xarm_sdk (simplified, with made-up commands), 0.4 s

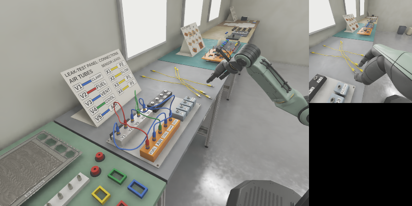R 568 -49 1022, 57 0 -82, 1 -100 0, 17, tips 19 31 149, 20 81 150, 8 53 89, -13 48 80. Base. Camera 374 808 1410, 45 -70 -55, -85 -53 -2
arm.set_servo_cartesian([567.9, -48.8, 1021.9, 180.0, -34.6, 0.5])
arm.set_gripper_position(126)
arm.move_thumb(19.4, 30.6, 148.5)
arm.move_index(20.2, 81.0, 150.4)
arm.move_middle(8.3, 52.6, 89.1)
arm.move_ring(-13.3, 48.4, 79.9)
base.move(0.0, 0.0, 0.0)

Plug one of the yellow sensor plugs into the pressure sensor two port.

arm.set_servo_cartesian([560.6, -82.5, 949.3, 179.5, -23.6, -9.7])
arm.set_gripper_position(127)
arm.move_thumb(19.6, 31.2, 149.3)
arm.move_index(20.1, 81.6, 150.4)
arm.move_middle(8.3, 52.6, 88.3)
arm.move_ring(-13.3, 48.5, 79.2)
